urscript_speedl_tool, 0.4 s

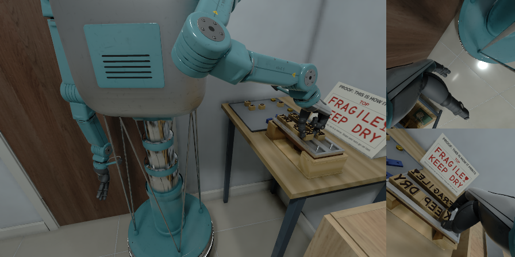R 361 357 538, 0 100 -1, 98 0 20, 13, tips 15 26 124, 15 64 125, 6 45 63. L -435 726 611, -4 57 -82, 25 -79 -56, 96, tips 15 12 123, 21 -106 124, 4 -106 125. Base. Camera 1268, -1 52 85, 100 3 0

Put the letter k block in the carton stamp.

speedl(in_tool([0.001, -0.001, 0.020, 0.00, 0.00, 0.00]), a=5) # right
rq_move(255) # right
set_thumb([0.000, 0.000, 0.000]) # right
set_index([0.000, 0.000, 0.000]) # right
set_middle([0.000, 0.000, 0.000]) # right
speedl(in_tool([0.000, 0.000, 0.000, 0.00, 0.00, 0.00]), a=5) # left
rq_move(0) # left
set_thumb([0.000, 0.000, 0.000]) # left
set_index([0.000, 0.000, 0.000]) # left
set_middle([0.000, 0.000, 0.000]) # left
set_base([0.000, 0.000, 0.000])
